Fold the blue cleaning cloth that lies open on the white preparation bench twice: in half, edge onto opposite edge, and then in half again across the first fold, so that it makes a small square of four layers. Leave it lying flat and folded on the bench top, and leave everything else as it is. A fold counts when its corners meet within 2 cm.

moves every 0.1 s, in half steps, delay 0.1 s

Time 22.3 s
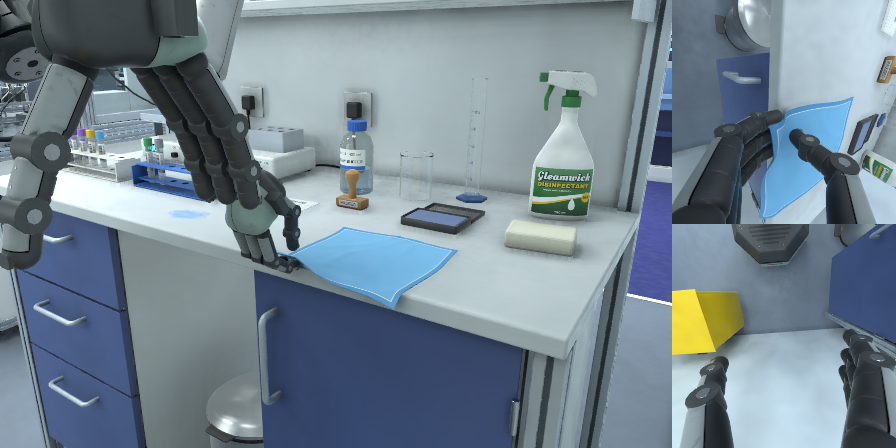C518 R468524332500600499556501583126t500425645i523574647m500574647r477574647e393444318 L480572442532582548546442568010t500514645i523490647m500486647r477486647e469453446

L497502497t500494500i500507499m500505500r500506500
Lt500494500i500506499m500505500r500506500
L498498501t500494500m500506500r500506500
Lt500494500m500506500r500506500
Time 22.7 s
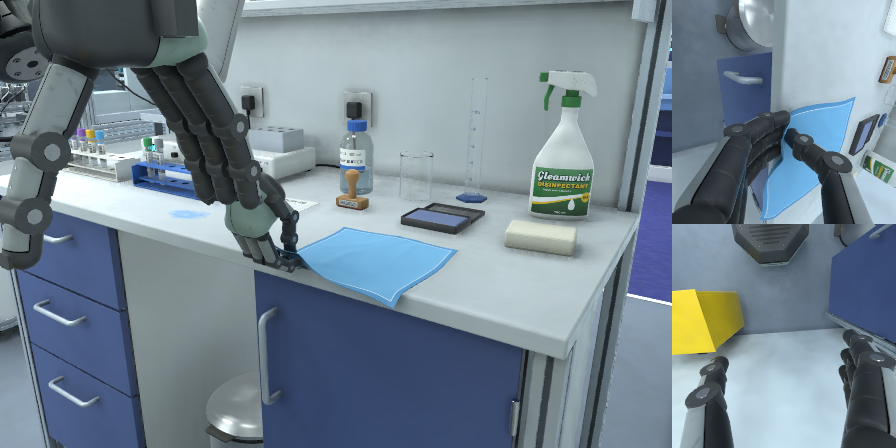C518 R468524332500600499556501583126t500425645i523574647m500574647r477574647e393444318 L480573441532582548546442568000t500508646i523499647m500491648r477493647e469454445

Lt500493499m500507499r500506500
Lt500494497i500502499m500505498r500502499
Lt500488494i500504498m500509496r500504497
Lt500483492i500506497m500512495r500506497
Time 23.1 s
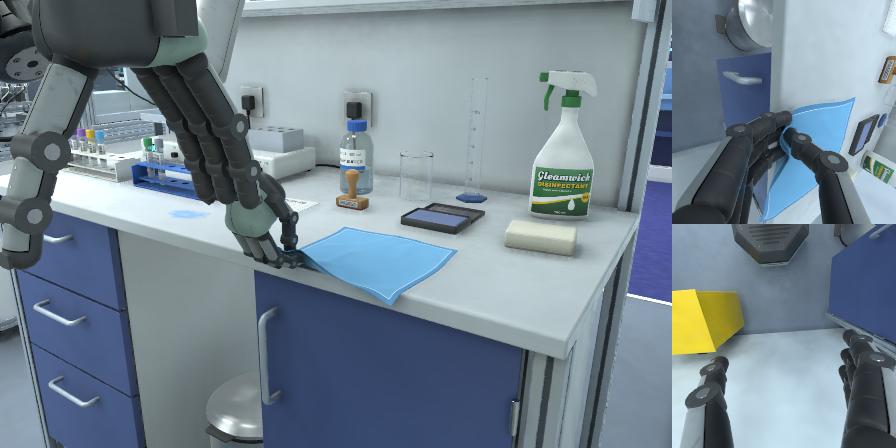C518 R468524332500600499556501583126t500425645i523574647m500574647r477574647e393444318 L480573442532582548546442568000t500507646i523501646m500491648r477499646e469454445

Lt500483492i500506498
Lt500484492
hold
hold
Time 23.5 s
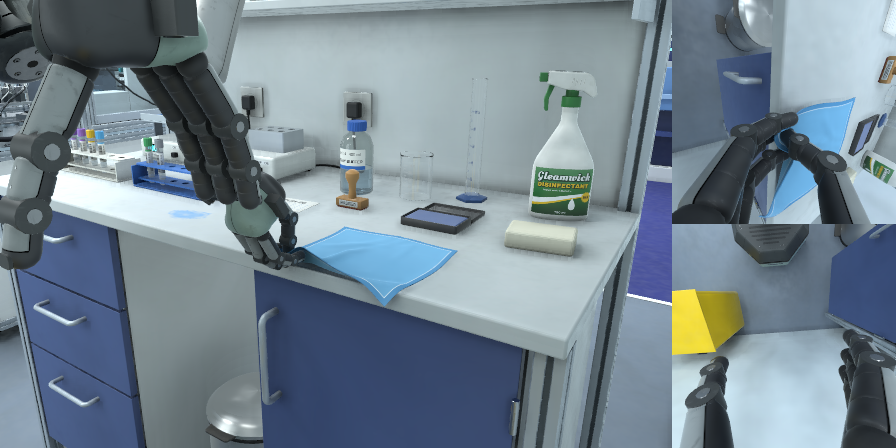C518 R468524332500600499556501583126t500425645i523574647m500574647r477574647e393444318 L480573442532582548546442568000t500504645i523506644m500488649r477503644e469454445

hold
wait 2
L504480501495514505500
L509462505487526511500
L512460508484530512500m500515494
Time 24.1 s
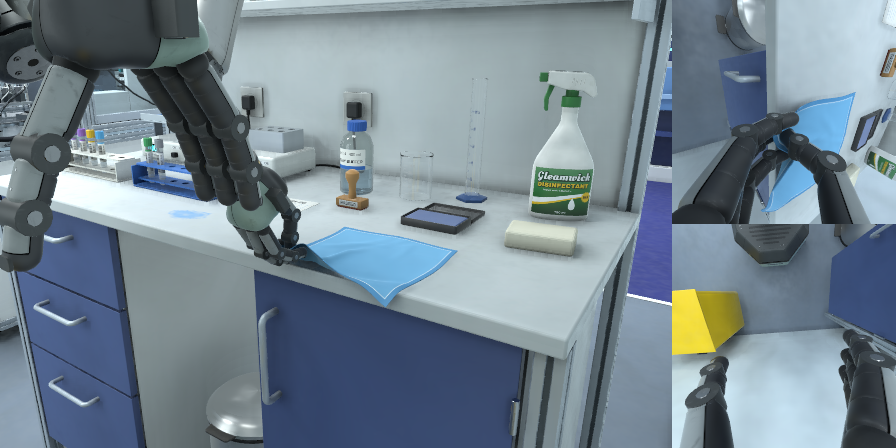C518 R468524332500600500556501583126t500425645i523574647m500574647r477574647e393444318 L481570442533584543552446566000t500504645i523507644m500488649r477503644e468452449

L517464507486530513500
L524468505487530515500
L530472504489530518500
L534476505489530518500
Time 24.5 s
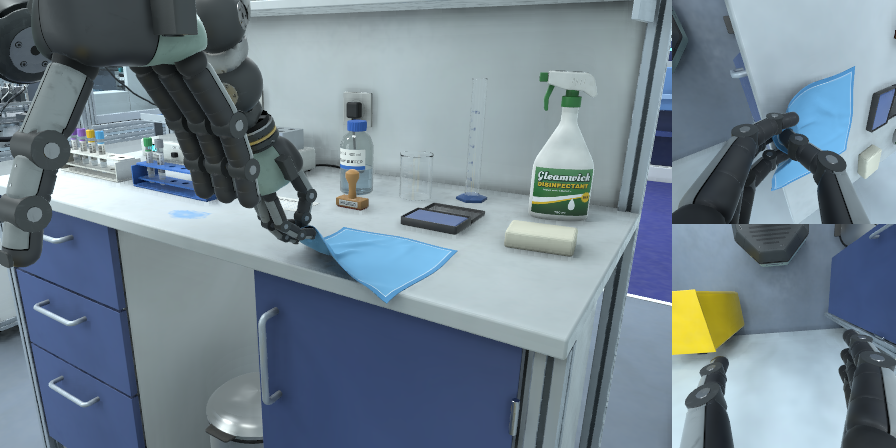C518 R468524333500600499556501583126t500425645i523574647m500574647r477574647e393444318 L487563443530592524574462556000t500503645i523507644m500488649r477503644e454452483

L537482508487530515500
L541492509489528518500
L545502508490528520500
L551512510490526522500
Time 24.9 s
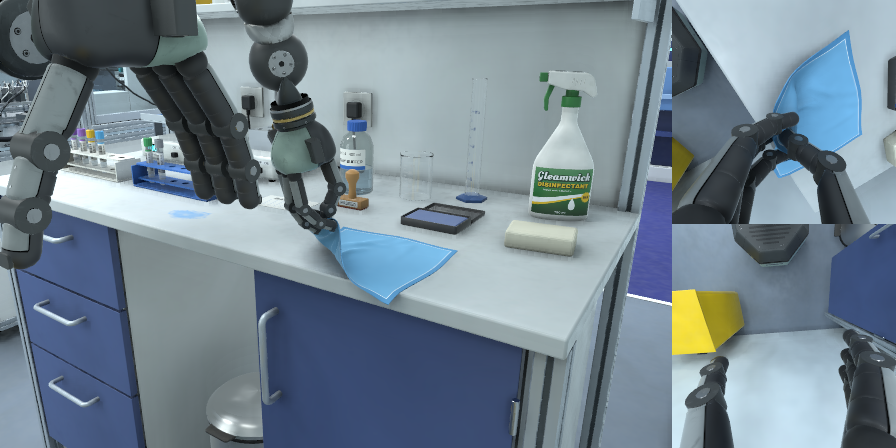C518 R468524333500600499556501583126t500425645i523574647m500574647r477574647e393444318 L496561445520598510589478541000t500503645i523507644m500488649r477504644e449460495

L556520514492524523500
L551524512492520521500
L543526508493514517500
L531524507494506513500
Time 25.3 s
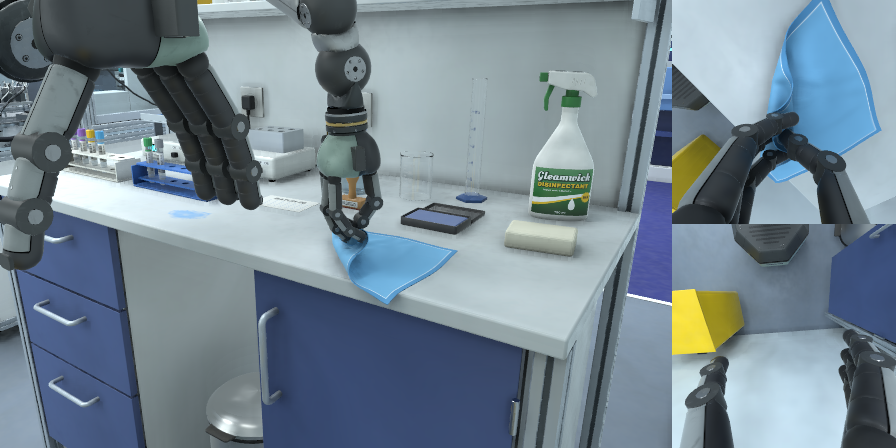C518 R468524332500600499556501583126t500425645i523574647m500574647r477574647e393444318 L508567447504600502596495528000t500502645i523507644m500487649r477504644e454462491

L519518505497500510500
L508510502
L500502500
hold
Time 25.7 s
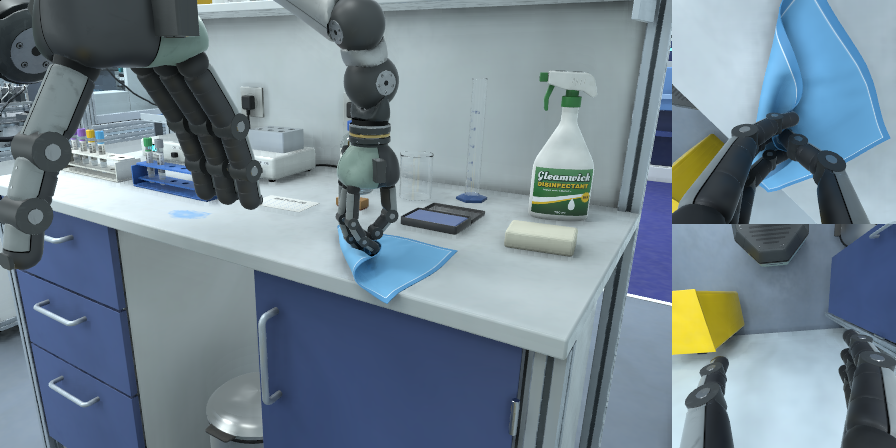C518 R468524332500600499556501583126t500425645i523574647m500574647r477574647e393444318 L511570448500600500596500527000t500502644i523507644m500487649r477504644e457463487

hold
hold
R494506515502484492500t500503500i500497500m500497500r500497500 L499506502496500515500
R489512530504468487500t500507500i500493500m500493500r500493500 L499516502492500529500
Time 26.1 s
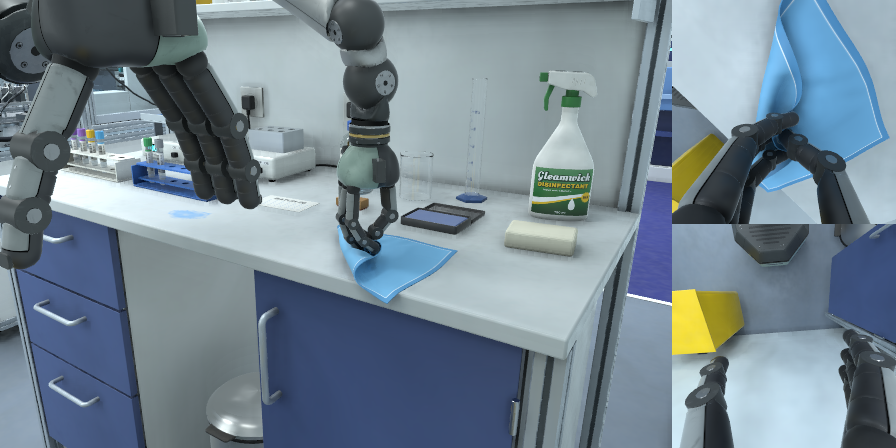C518 R468525334502600500552499586126t500425645i523573647m500573647r477573647e392443316 L511571448495600499596505527000t500502644i523507644m500487649r477504644e459463486

R486512534504464485500t500509500i500491500m500491500r500491500 L500518500491500533500
R488512534505462483500t500510500i500490500m500490500r500490500 L500514500492500529500
R488512534505462483500t500509500i500490500m500490500r500490500 L500508500493500517500
R488512536505462483500t500508499i500490499m500490499r500490499 L498506501
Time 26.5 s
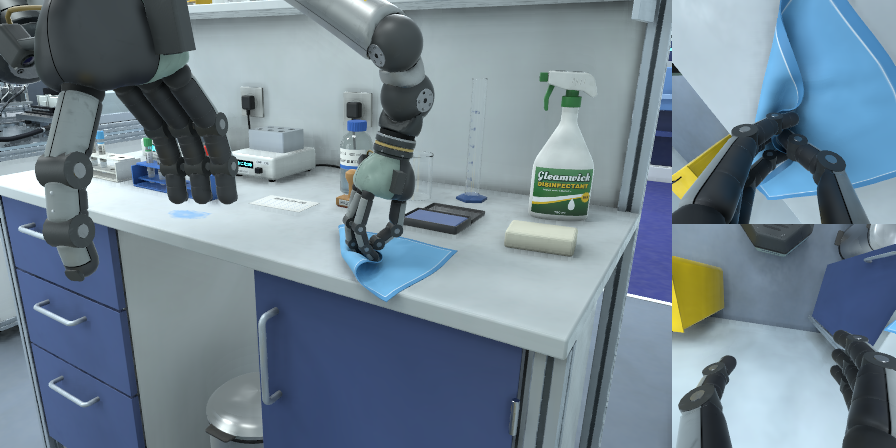C518 R466528342513599505525492597106t500437646i523560647m500560647r477560647e388443307 L511574448475597493593526526000t500501644i523507644m500487649r477504644e466465476

R487510538504464485500t500506499i500489499m500489499r500489499
R488512536504464485500t500506500i500489500m500489500r500489500e489502478 L493504502501502498500
R489514532504462485500t500507500i500489500m500489500r500489500e487504478 L491504510500514500500
R489514532505462483500t500508499i500489500m500489500r500489500e490508476 L487504517500528500500
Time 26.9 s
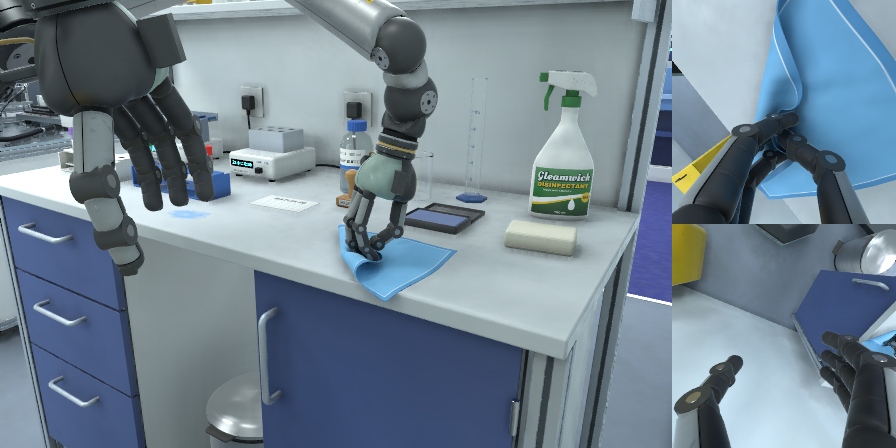C518 R464531350522597513495488599086t500444645i523547647m500547647r477547647e385443301 L511574448475597494594526522000t500501644i523507644m500486649r477504644e466465476

R491512533505464483500t500509500i500489500m500489500r500489500 L484504520502532499500
R490512537504462485500t500510500i500490500m500490500r500490500 L483504522502534499500
R488512536504462485500t500510500i500495500m500495500r500495500 L481504522500536500500
R490512535505462483500t500510500i500496500m500496500r500496500 L480504521500536500500
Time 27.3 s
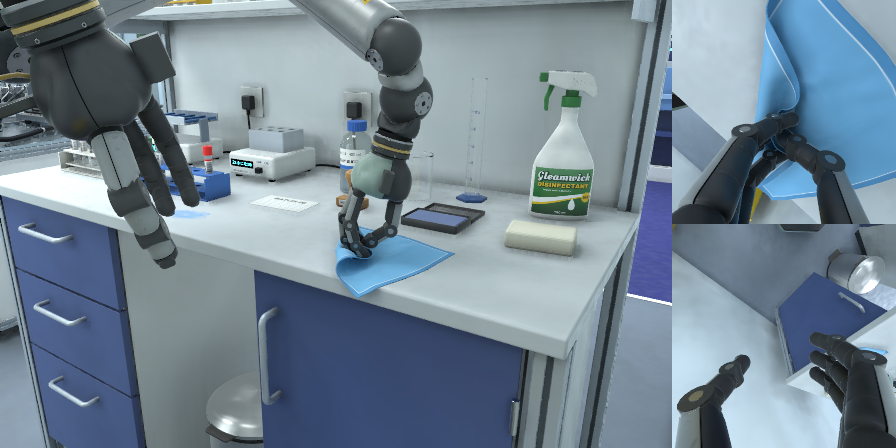C518 R463534358529593523466487593064t500454645i523535646m500535646r477535646e383445297 L508574452474597500597526497000t500501643i523507644m500486650r477504644e465462474

R491514533505462483500t500510500 L478504519500536500500
R489514532504464485500t500502500 L479504517500534500500
R489512532504464485500t500512498i500492499m500492499r500492499 L479504517500534500500
R490512535504462485500t500502500i500499500m500499500r500499500e505516491 L477504516502534501500
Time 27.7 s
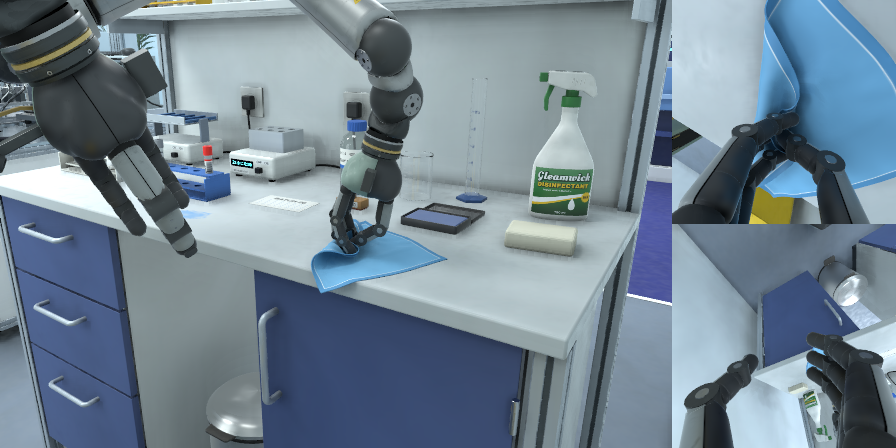C518 R461537366532588535440490579052t500462645i523532646m500532646r477532646e384449293 L505574456475597507593526472000t500500643i523507643m500486650r477504644e464459473

R490514535505462483500t500503500i500499500m500499500r500499500e506516493 L475504516502534501500
R491512531504466485500i500503500m500503500r500503500 L477504514500532500500
R495506519503480490500i500502500m500502500r500502500 L485504510501520498500
L491504504501508498500
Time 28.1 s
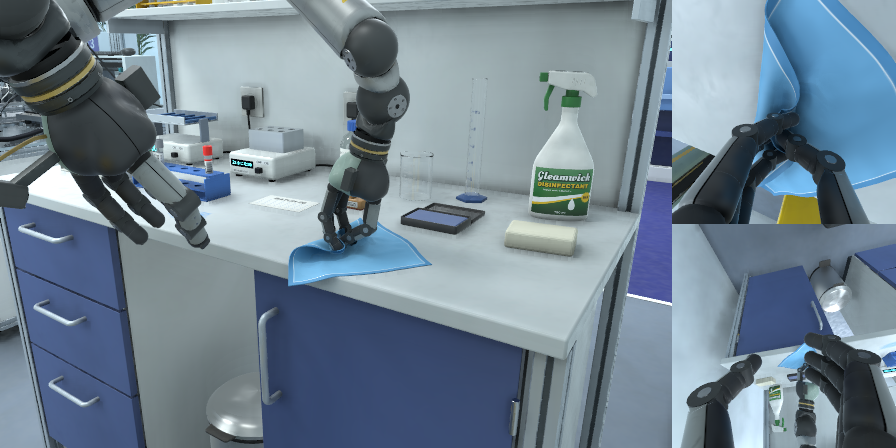C518 R460540372531584545422495563050t500465645i523532646m500532646r477532646e385452292 L502574458477597513585526454000t500500643i523507643m500486650r477504644e463456473

L493504502500502500500
hold
hold
hold
R496498499
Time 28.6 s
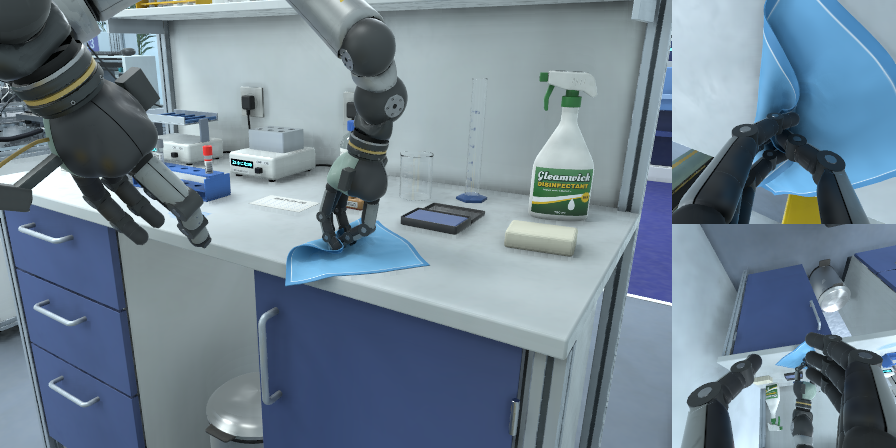C518 R460540372531584545422495562050t500465645i523533646m500533646r477533646e385452292 L502574458478597513584526453000t500500643i523507643m500486650r477504644e463456473

R494498498
hold
hold
hold
R491508531498482485500 L490504506500510500500
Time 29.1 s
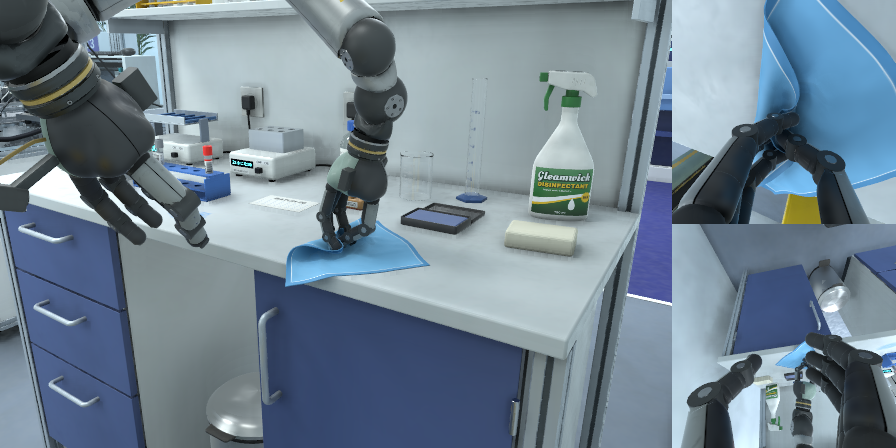C518 R459540372531584545422495562050t500465645i523533646m500533646r477533646e384452291 L502574458478597513584526453000t500500643i523507643m500486650r477504644e463456473

R485518560494466469500 L485504508500520500500
R483524570492462462500 L483504510500522500500
R485524570494462461500 L483504508500522500500
R486526571494460461500e531520523 L483504508500522500500
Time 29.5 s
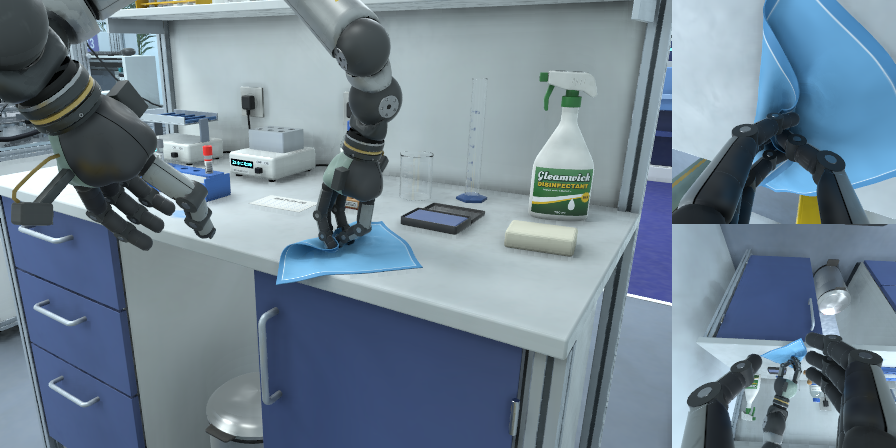C518 R457544384538578549411516542050t500465645i523533646m500533646r477533646e389455295 L500574460479597515577526442000t500500643i523507643m500486650r477504644e462453472

R487526569494460463500e533520530 L484504506500524500500e496498505
R486528571494462463500e535528531 L482504505500524500500
R489528570494462463500e535534531 L481504507500522500500
R489530570494464461500e536534535 L483504508500524500500
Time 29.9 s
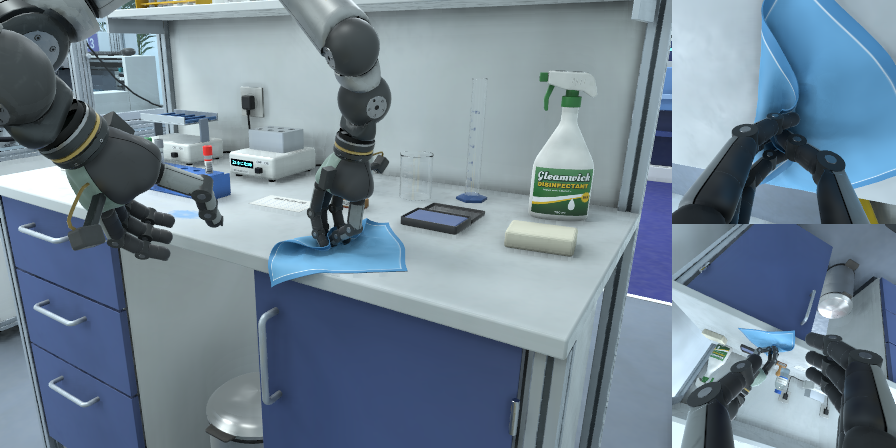C518 R455550400542570558411543513050t500465645i523533646m500533646r477533646e396460302 L497574461482597519566526430000t500500643i523507643m500486650r477504644e460452473

R490532572493464459500 L481504507500526500500
R490532574491468458500 L482504505500526500500
R492532575490470456500 L481504507500528500500
R492534573490472454500e536564541 L481504507500528500500
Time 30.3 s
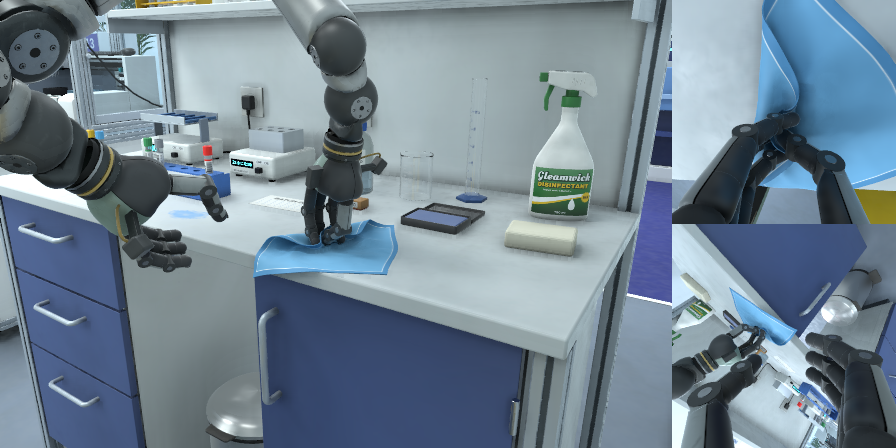C518 R453557417546560565428569488050t500465645i523533646m500533646r477533646e405468313 L495574462486596522551526418000t500500643i523507643m500486650r477504644e459449473

R492536573491474456500e533586530 L482504505498528499500
R493536569491474458500e527598522 L482504503500526500500
R495532563490476460500e519598522 L482504503500524500500
R496526553493480467500e512580518 L484504504500522500500
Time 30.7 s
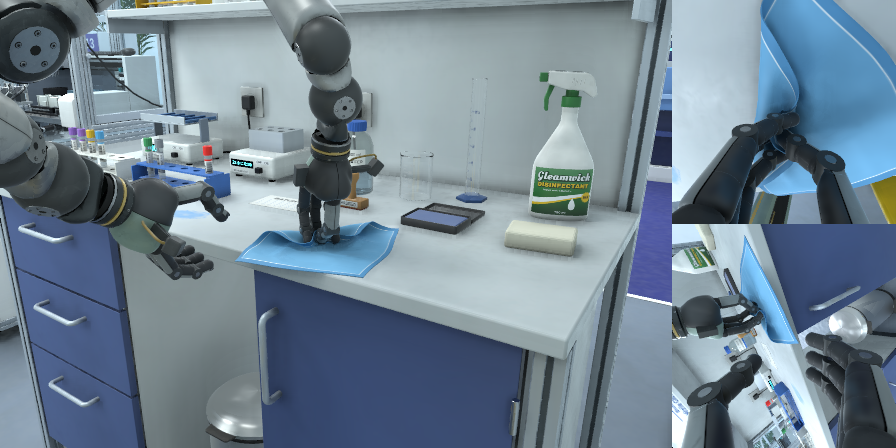C518 R453565433550549571459586470050t500465645i523533646m500533646r477533646e411488319 L492574463491596525534526410000t500500643i523507643m500486650r477504644e457447473

R497520541494486476500e508562517 L486502504500516500500
R498510522498492485500e504538509 L489504503
L494504500498502499500
R498498499
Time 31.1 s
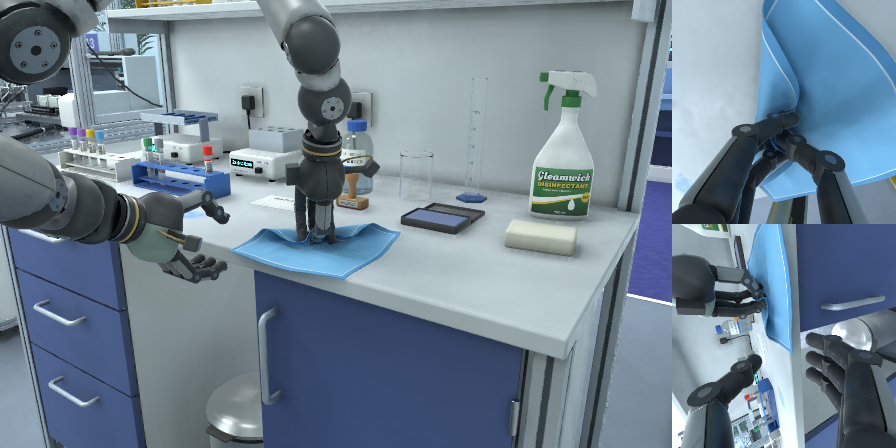C518 R453569440551544574475590464050t500465645i523533646m500533646r477533646e412496321 L491574464494596525525526407000t500500643i523507643m500486650r477504644e456446473

hold
hold
R504508514e500526506
R512520532502500499500e499566512
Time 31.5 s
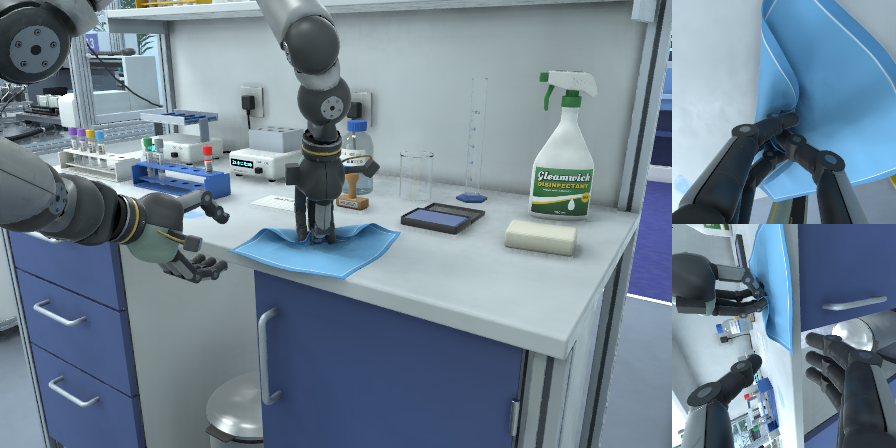C518 R453569441551544574475590464050t500465645i523533646m500533646r477533646e412498322 L491574464494597525525526407000t500500643i523507643m500486650r477504644e456446473

R517522542505500497500e495584517
R521518543503500497500e494574523
R521510537e494556523
R516506531e494548523
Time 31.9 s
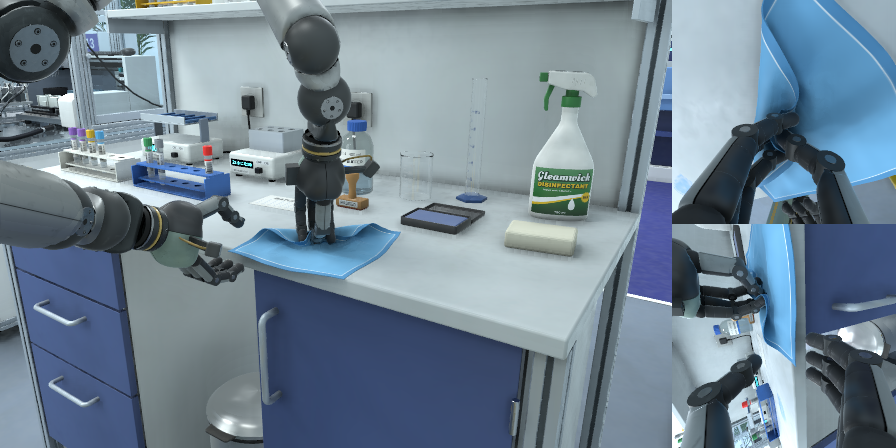C518 R458574450551541575477591466050t500465645i523533646m500533646r477533646e410514326 L491574464494597525525526407000t500500643i523507643m500486650r477504644e456446473

R514502525e493538517
R512500518e496526515
R507498510e495520509 L492504498
R501496504e495516503 L489504495
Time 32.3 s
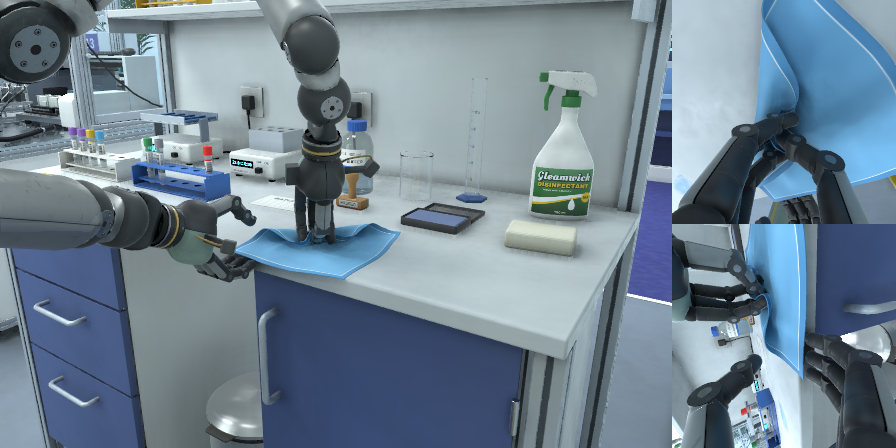C518 R461574455551541575477591466050t500465645i523533646m500533646r477533646e409520329 L491574464494597525525526407000t500500643i523507643m500486650r477504644e456446473

R498496499e495516496 L488504492
R496494499e495516496 L488502490
R496494499e494516498 L491502489
R498494499e493516496 L490504491
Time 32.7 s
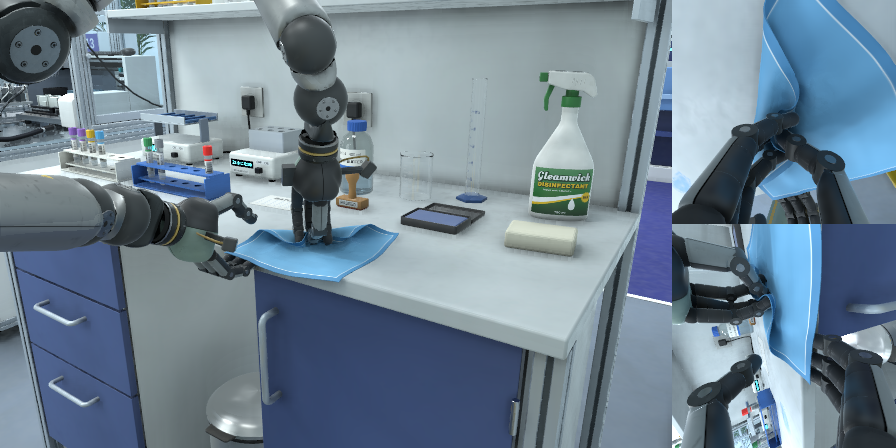C518 R461573455551541575477591466050t500465645i523533646m500533646r477533646e408524328 L490574462494597525525526407000t500500643i523507643m500486650r477504644e456446473

R500494500e494516498 L491502493
R498492499e494514498
R498486499
R498486499
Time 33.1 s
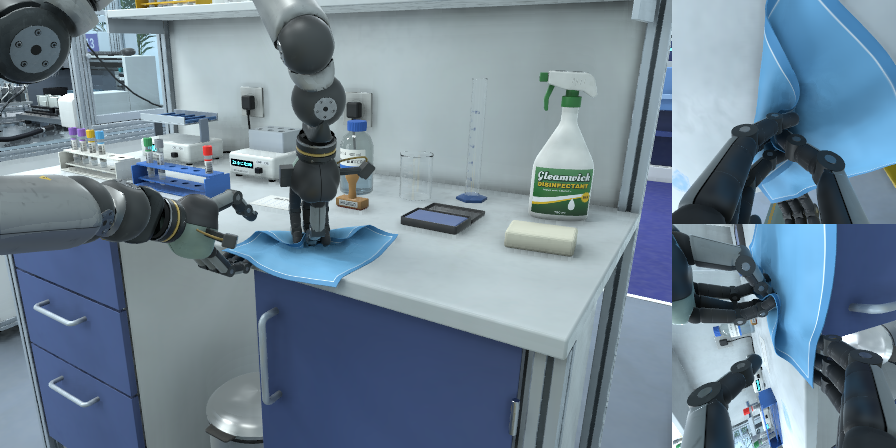C518 R461572455551541575477591466050t500465645i523533646m500533646r477533646e407526327 L489574461494597525525526407000t500500643i523507643m500486650r477504644e456446473

R498490499
hold
hold
R499500498t500501500
R499502496t500504500i500496500m500496500r500496500
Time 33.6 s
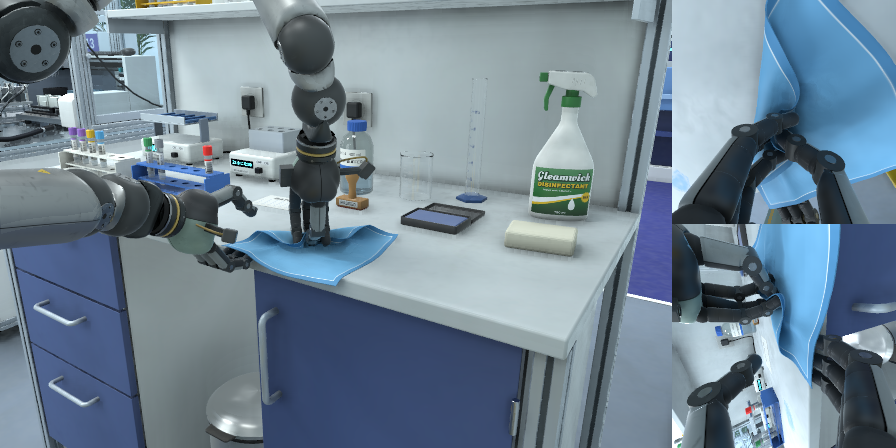C518 R461571455551541575477591466050t500465645i523533646m500533646r477533646e407525327 L489574461494597525525526407000t500500643i523507643m500486650r477504644e456446473

Rt500505500
R497500497t500505500i500495500m500495500r500495500
Rt500505500i500496500m500496500r500496500
Rt500505500i500496500m500496500r500496500
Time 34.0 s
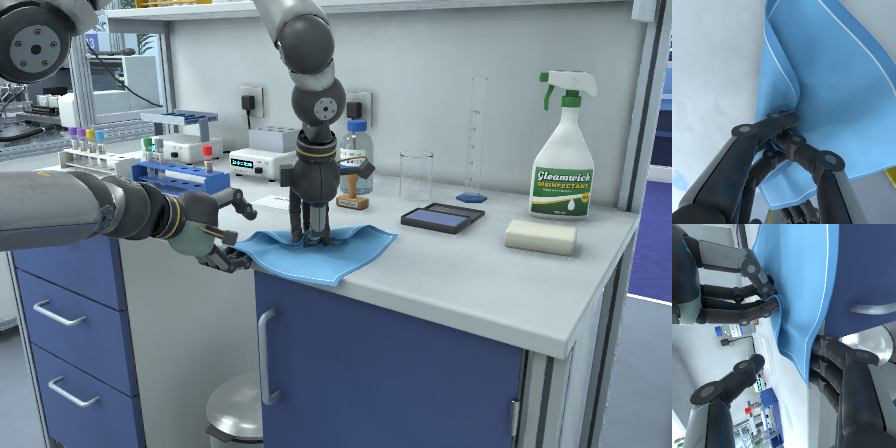C518 R461571454551541575477591466041t500470645i523528646m500528646r477528646e407526326 L489574461494597525525526407000t500500643i523507643m500486650r477504644e456446473

R498500499t500505500i500496500m500496500r500496500
R498502499t500505500i500496500m500496500r500496500
R496502499t500505500i500496500m500496500r500496500
R496504499t500505500i500496500m500496500r500496500
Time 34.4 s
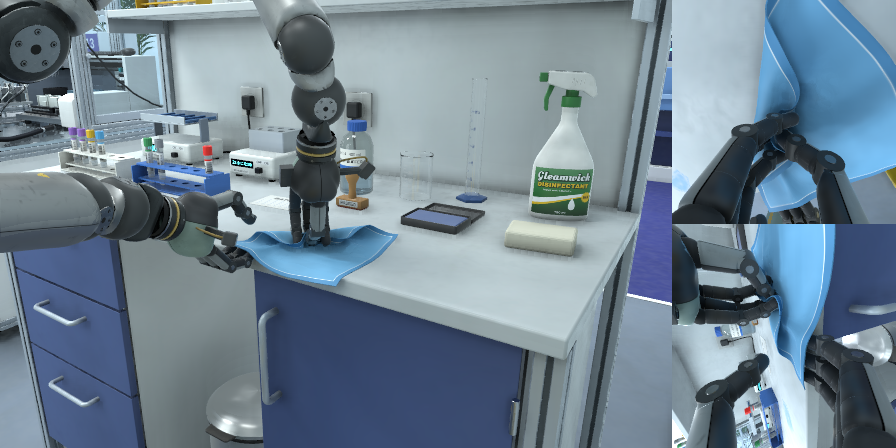C518 R461571454551541575477591466033t500474645i523524646m500524646r477524646e407526326 L489574461494597525525526407000t500500643i523507643m500486650r477504644e456446473

R498506499t500505500i500496500m500496500r500496500
R498504499t500505500i500496500m500496500r500496500
R498504499t500505500i500496500m500496500r500496500
R498506499t500505500i500496500m500496500r500496500
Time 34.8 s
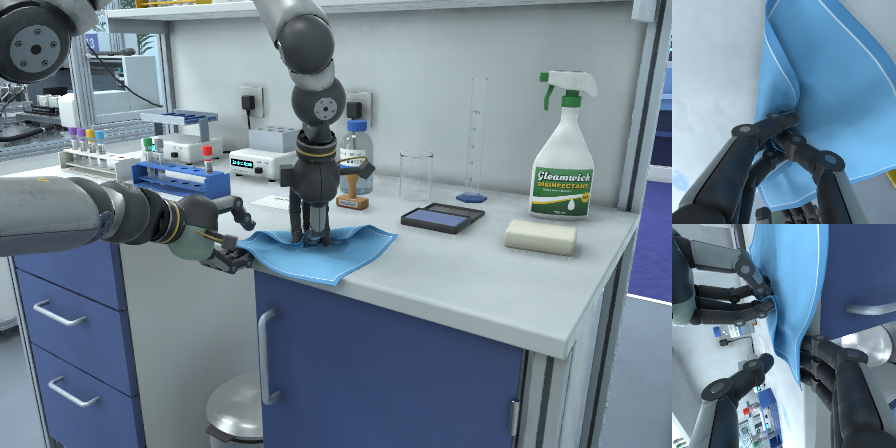C518 R461573454551541575477591466021t500481645i523519646m500519646r477519646e407526327 L489574461494597525525526407000t500500643i523507643m500486650r477504644e456446473

R498504499t500505500i500496500m500496500r500496500
R498504499t500505500i500496500m500496500r500496500
Rt500505500i500496500m500496500r500496500
R499500502t500505500i500496501m500496501r500496501
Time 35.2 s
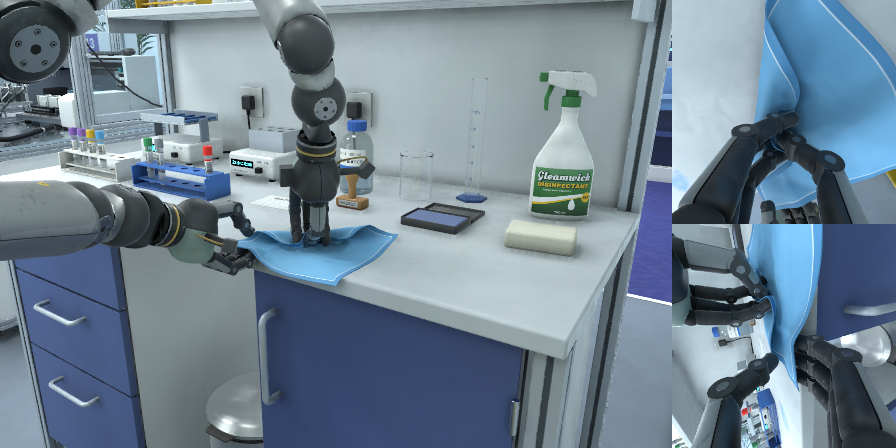C518 R461574454551541575477591466010t500486645i523514646m500514646r477514646e406527327 L489574461494597525525526407000t500500643i523507643m500486650r477504644e456446473

Rt500505500i500496501m500496501r500496501
Rt500505500i500496500m500496500r500496500
Rt500505500i500495500m500495500r500495500
Rt500505500i500495500m500495500r500494500
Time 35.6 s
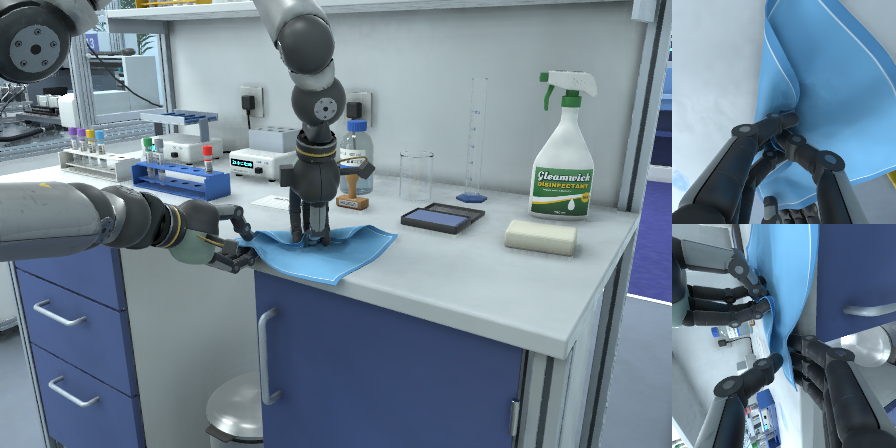C518 R461574454551541575477591466000t500491645i523509647m500509647r477509647e406527327 L489574461494597525525526407000t500500643i523507643m500486650r477504644e456446473

Rt500505500i500495500m500494500r500495500
Rt500506499i500495500m500493499r500494500
Rt500502499i500494500m500497499r500495500
Rt500508497i500498499m500493497r500498499
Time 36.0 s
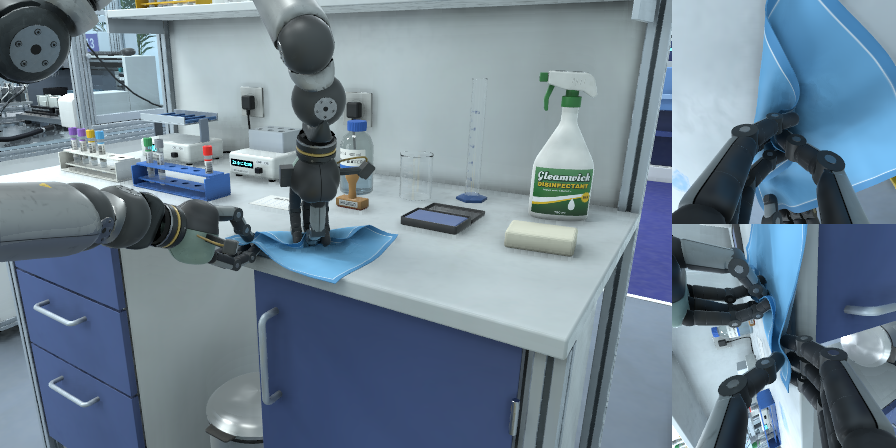C518 R461574454551541575477591466000t500492647i523504647m500509649r477504647e406527327 L489574461494597525525526407000t500500643i523507643m500486650r477504644e456446473

Rt500513494i500496498m500490496r500496498
Rt500518492i500495497m500487495r500495497
Rm500487495
hold
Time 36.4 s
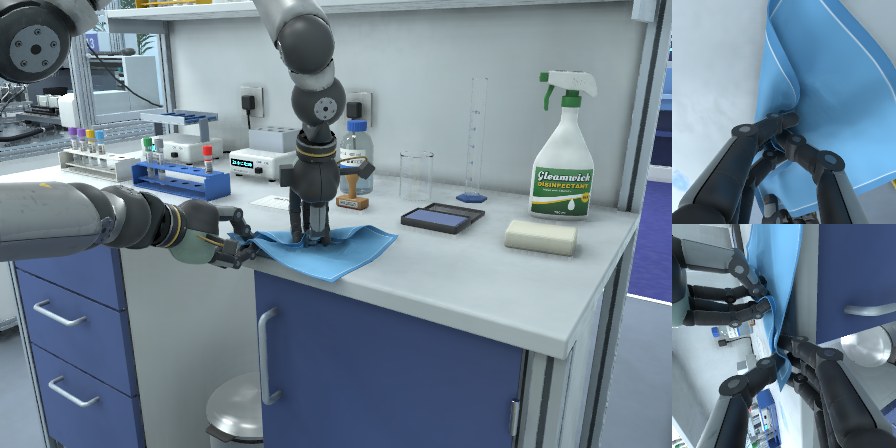C518 R461574454551541575477591466000t500493646i523499645m500510648r477498645e406527327 L489574461494597525525526407000t500500643i523507643m500486650r477504644e456446473

hold
hold
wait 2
R498500501 L496504501
R502494507 L500504506
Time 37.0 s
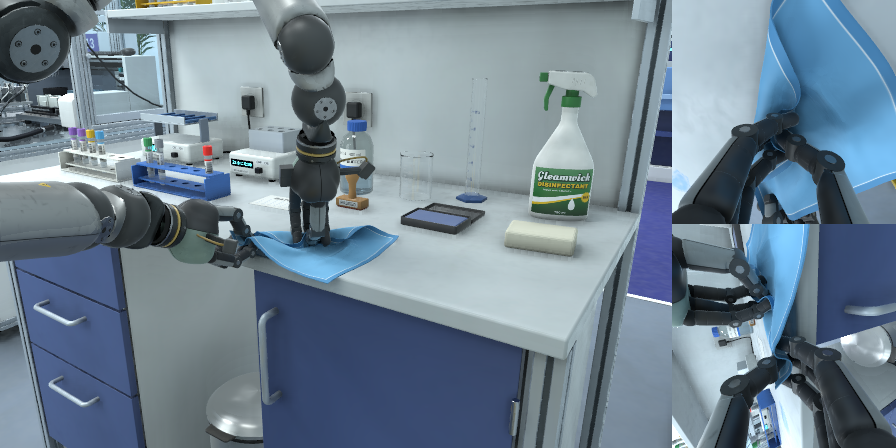C518 R461574454551541575477591466000t500494646i523497644m500510648r477497644e406527327 L489574461494597525525526407000t500500643i523507643m500486650r477504644e456446473

R507486512 L506502514
R510484517502500501500t500516492 L509504521
R508486517 L509504521500500500500
R503492511r500499500 L506502514
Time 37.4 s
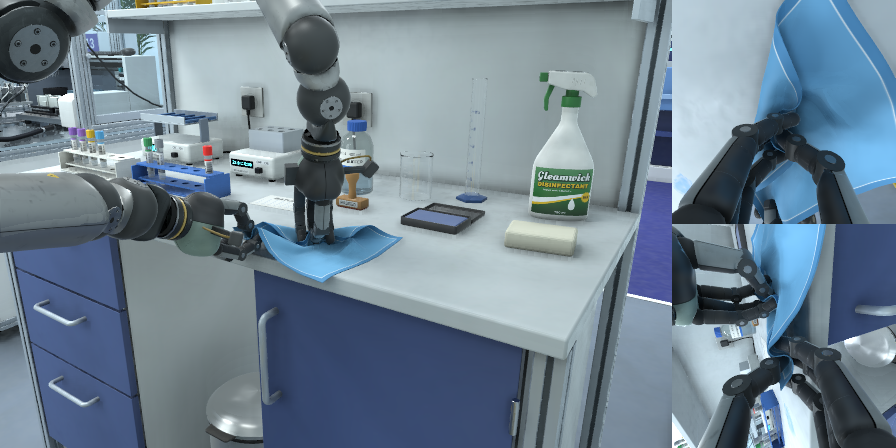C518 R463572457551541576477591466000t500497645i523497644m500513649r477497644e407526329 L491574464493597525525526407000t500500643i523507643m500486650r477504644e456446473

R500492506 L501498511498498499500
R500492500506506508500 L495478517489490495500
R501490498512510516500 L493456525479482492500
R497490497514510518500 L489454530476476489500
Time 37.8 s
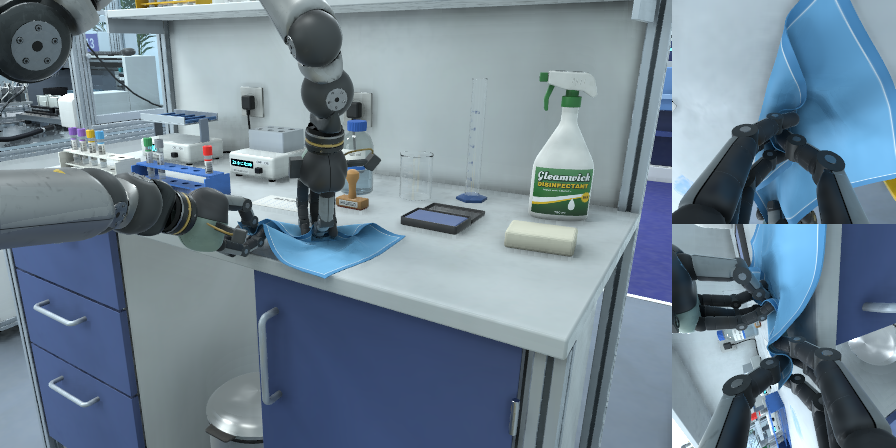C518 R464570458551541576472591470000t500497645i523497644m500513649r477496644e407526331 L492571468494598519530520407000t500500643i523507644m500486650r477504644e453445478

R497488497514510518500 L489466532478472488500
R501490496514510518500 L491476531478472488500
R504490495514510518500 L491482531478470488500
R501490496514510516500m500483494 L491484533480470488500
